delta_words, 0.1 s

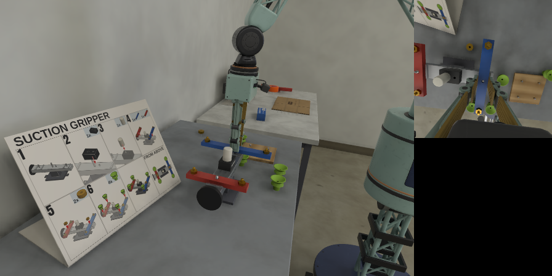R 126 373 877, 0 100 0, 34 0 94, 31. Base. Camera 500, 2 38 92, 100 -6 0

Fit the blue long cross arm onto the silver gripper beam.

R down 4 tipaway 0 close 10 B500500500
